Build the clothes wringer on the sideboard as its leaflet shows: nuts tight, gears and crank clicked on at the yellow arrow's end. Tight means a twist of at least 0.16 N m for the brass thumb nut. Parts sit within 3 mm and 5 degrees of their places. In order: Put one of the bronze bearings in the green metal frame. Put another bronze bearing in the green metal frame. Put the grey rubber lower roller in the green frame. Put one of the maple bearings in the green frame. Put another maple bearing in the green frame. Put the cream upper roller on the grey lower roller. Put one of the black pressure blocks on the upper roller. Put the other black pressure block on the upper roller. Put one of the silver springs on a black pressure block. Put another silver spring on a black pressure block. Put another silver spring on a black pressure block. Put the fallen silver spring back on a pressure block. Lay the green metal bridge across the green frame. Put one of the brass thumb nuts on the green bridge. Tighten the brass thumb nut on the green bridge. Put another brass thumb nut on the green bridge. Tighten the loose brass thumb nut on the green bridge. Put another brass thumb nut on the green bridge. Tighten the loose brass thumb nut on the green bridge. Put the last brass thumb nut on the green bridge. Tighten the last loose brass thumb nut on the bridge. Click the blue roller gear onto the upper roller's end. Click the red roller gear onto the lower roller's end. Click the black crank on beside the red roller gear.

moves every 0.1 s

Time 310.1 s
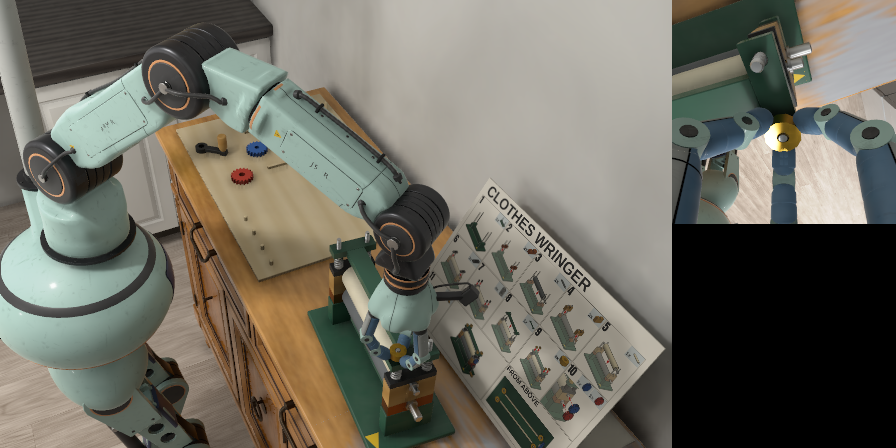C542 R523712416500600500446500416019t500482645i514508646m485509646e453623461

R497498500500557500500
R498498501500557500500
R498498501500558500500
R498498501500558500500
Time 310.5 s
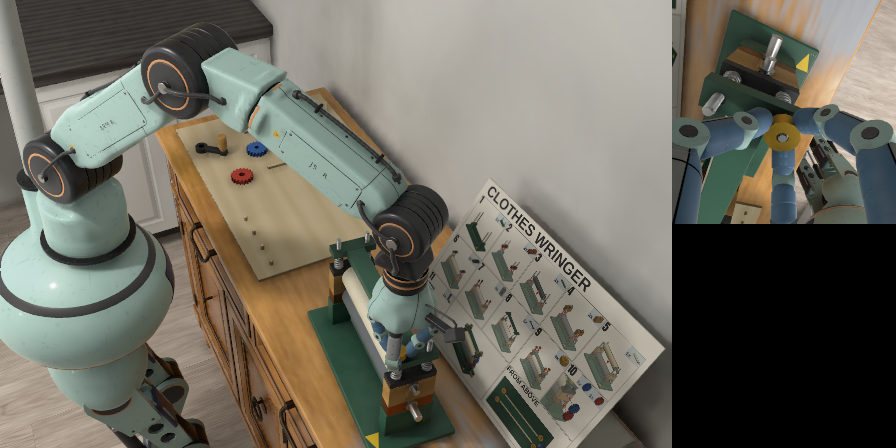C542 R523712415500600500401500487019t500482645i514508646m484508646e453623461

R499498502500554500500t500513493i482493489m518488488
R499498502500535500500t500505498i493498497m507496497
R499498501500512500500t500499500i501501500m499501500
R500498501500480500500t500497500i502502500m497502500
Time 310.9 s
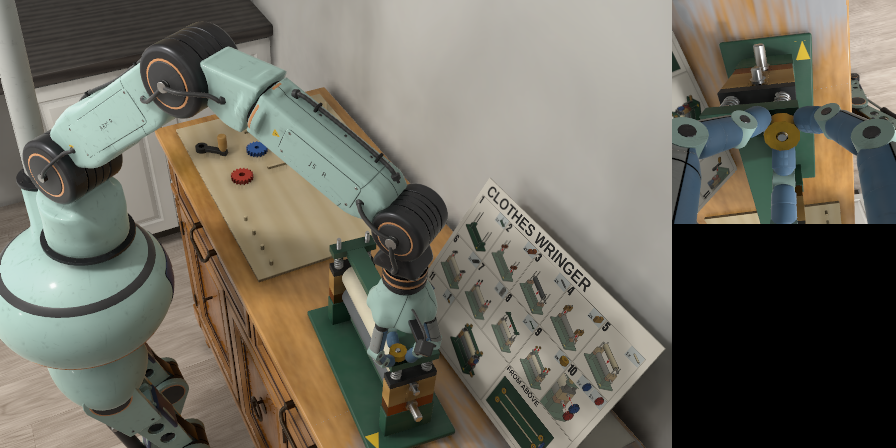C542 R523712416500600500403500524022t500480646i516508646m483509646e453623461

R499499501500454500500t500496500i503503500m496502500
R499500500500443500500
R500501500500442501500i502501500
R500501500500442501500i504502500m498501500
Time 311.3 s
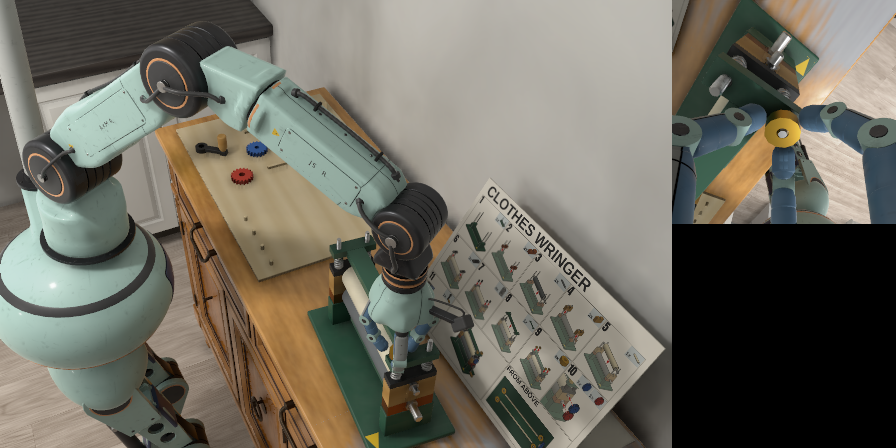C542 R523712416500600500417500444029t500477646i518511646m480511646e453623461

R500500500500441500500t500499500m498501500
R500500500500441500500t500498500
R500500500500441500500t500498501
R501500500500441500500
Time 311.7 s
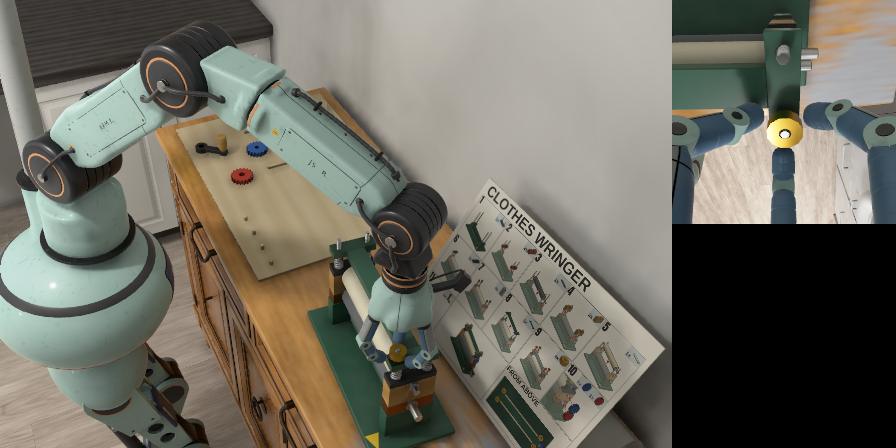C542 R523712416500600499491499400034t500475646i521512646m478512646e453623461

R500500500500441500500m500501501
R500500500500441501500
R500500500500441501500
R500500500500442500500
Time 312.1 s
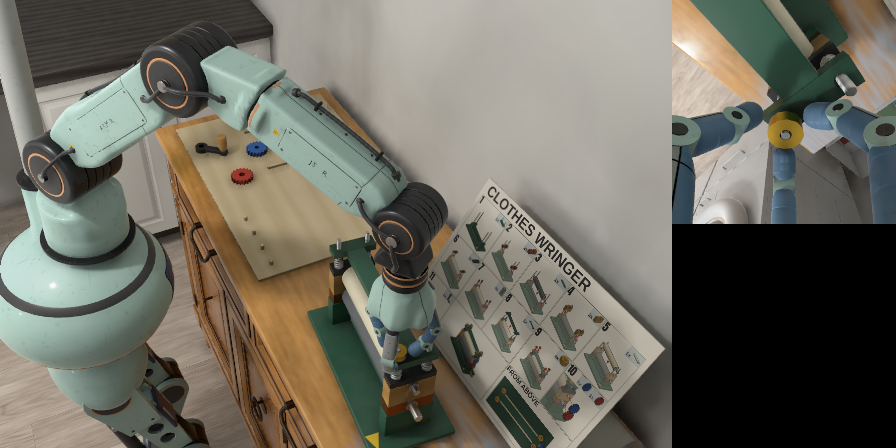C542 R523712416500600499572500430035t500475647i521512646m478513647e453623461

R500500500501442500500
R500500500500441501500
R500500500500441500500
R500500501500441500500
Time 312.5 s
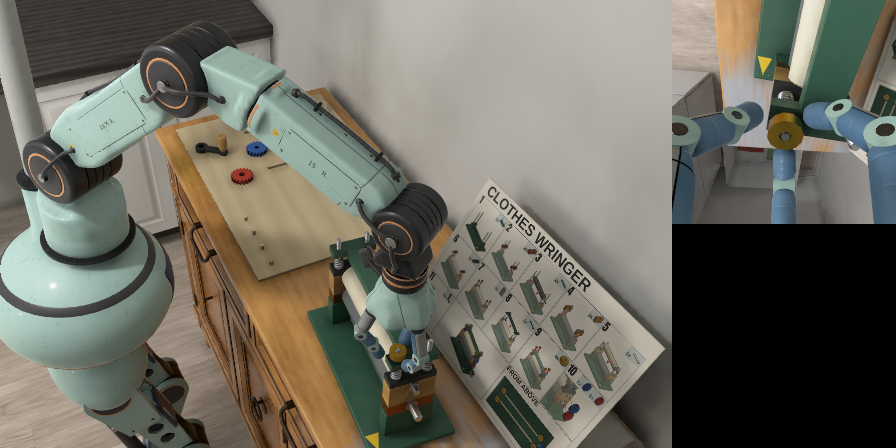C542 R523712416500600500599500511034t500475647i521512646m478513647e453623461

R500500500500441500500
R500500500500441501500
R500500500500441501500
R500500500500442500500
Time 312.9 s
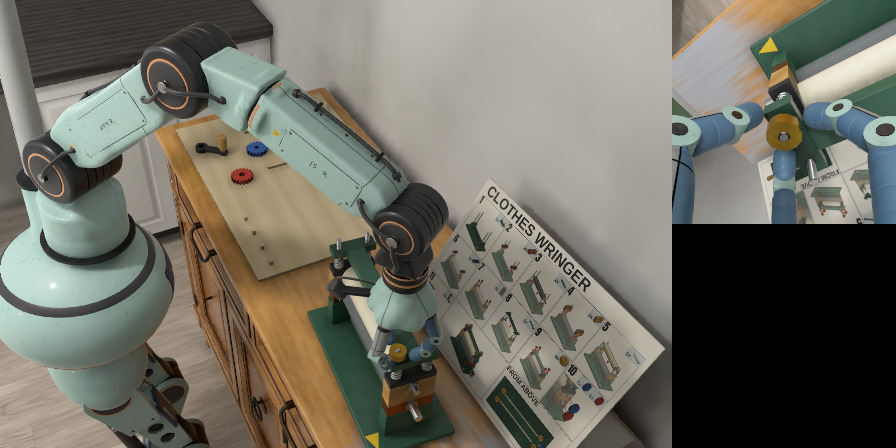C542 R523712416500600500554500584034t500475647i521512646m478513647e453623461

R500500500500441500500
R500500500500441500500
R500500500500442500500
R500500500500441500500
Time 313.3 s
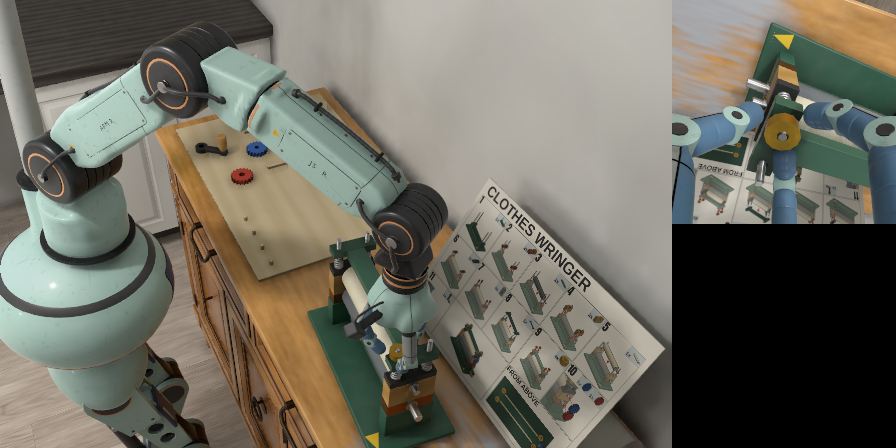C542 R523712416500600500469500595034t500475647i521512646m478513647e453623461

R500500500500446500500t500506500i496498501m506496500
R500500500500468500500t500512500i491495501m510494500
R500499500500491500500i490494501m507495500
R500499500500502500500t500505497i494496496m507496496
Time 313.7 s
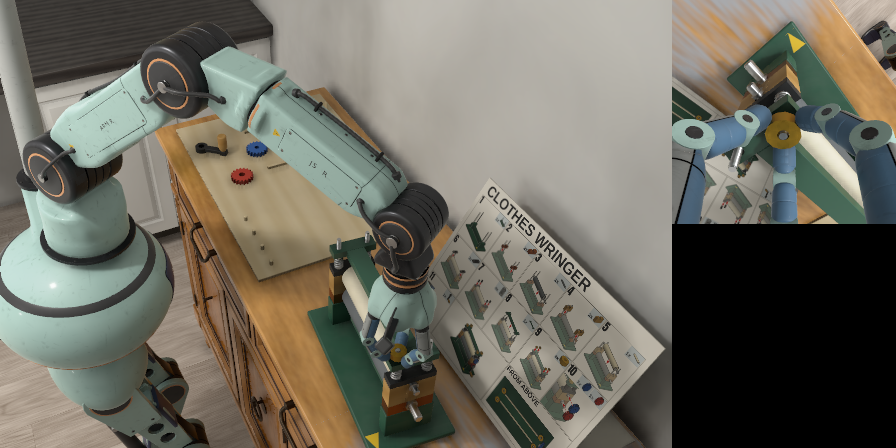C542 R523712416500600500435500576022t500481648i515509648m483510648e453623461

R499500500500505500500t500512492i487492490m517490489
Rt500513492i486492489m518489488
Rt500515492i485492490m519489488
Rt500517491i482491489m521487486
Rt500519490i480490487m523486484
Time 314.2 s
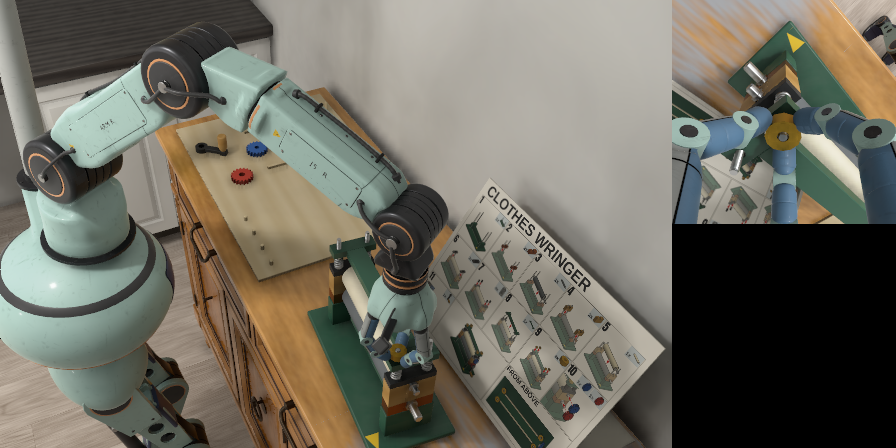C542 R523712416500600500438500579019t500482646i515508645m485509646e453623461

R499498500500504500500t500520489i479489486m524485483
R499498500500524500500
R499498500500546500500
R499498500500556500500t500519490i478490487
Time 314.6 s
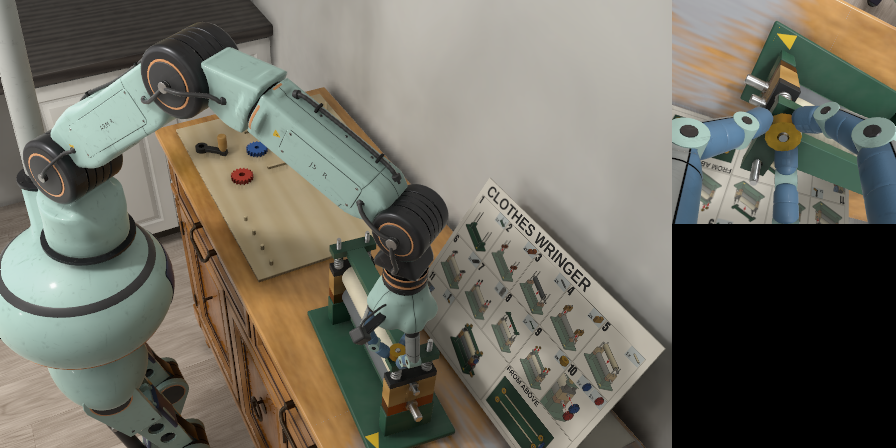C542 R523712416500600500480500598019t500482645i515506645m486511646e453623461

R499498500500557500500
R499498500500558500500i478492487m522482483
R500499499500559500500
R500498500500558500500
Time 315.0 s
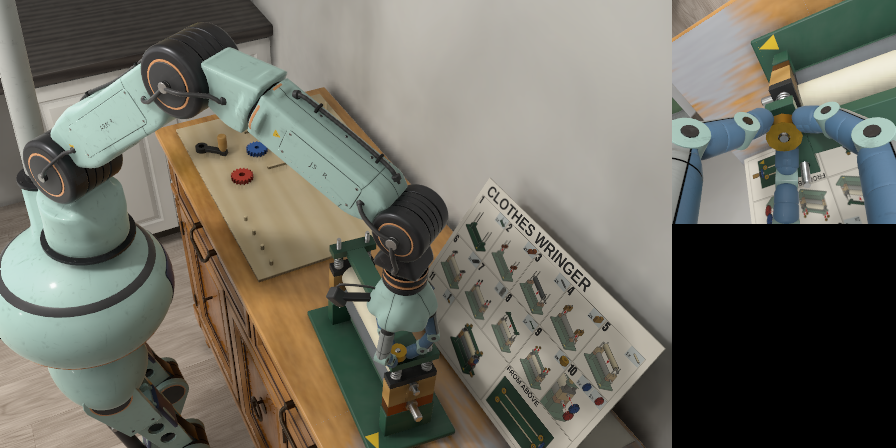C542 R523712416500600500562500578019t500483645i515506645m486511646e453623461

R499498500500558500500i477493486m522481483
R499498499500558500500
R499498499500558500500
R500498499500557500500m521480483
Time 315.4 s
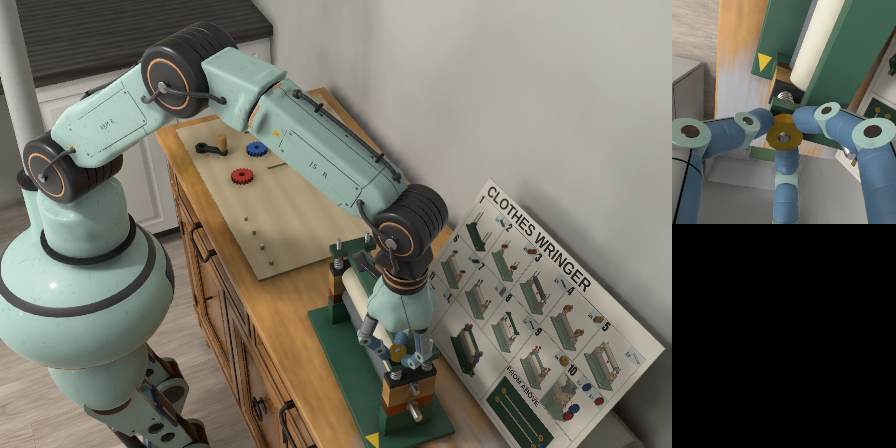C542 R523712416500600500600500504019t500483645i515507645m486511646e453623461

R500498499500558500500
R499498499500558500500
R499498499500558500500i476494487m521480483
R499498499500557500500
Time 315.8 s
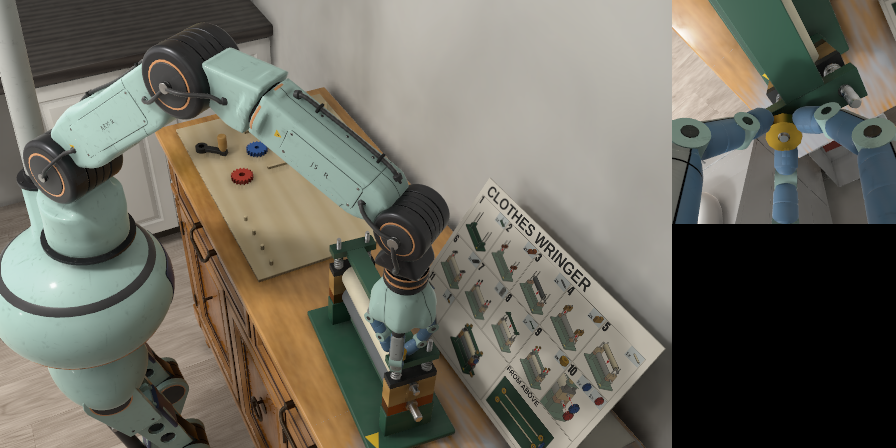C542 R523712416500600500567500426019t500483645i515507645m486510646e454623461

R499498499500558500500
R499498499500558500500
R498498499499557500500
R498498500499557500500
